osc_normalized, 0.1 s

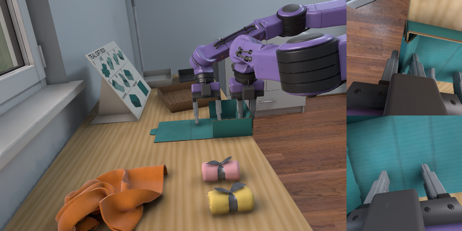R 612 -2 799, -11 36 -93, 95 31 0, 65. L 481 17 828, 4 -18 -98, 95 30 -1, 25. Base. Camera 364 884 1172, 36 -86 -35, -93 -35 -11

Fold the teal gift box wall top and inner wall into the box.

[0.000, -0.002, 0.021, 0.000, 0.000, 0.000, -0.38, 0.001, -0.003, 0.012, 0.000, 0.000, 0.000, 0.59, 0.000, 0.000, 0.000]
